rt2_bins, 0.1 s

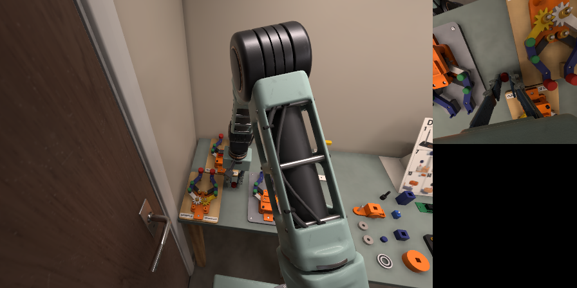R 465 141 824, 0 0 -100, 0 100 0, 21. Base. Camera -1 146 1536, 68 10 -73, 14 -99 0

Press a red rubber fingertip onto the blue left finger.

0 127 128 132 128 128 128 231 128 128 128
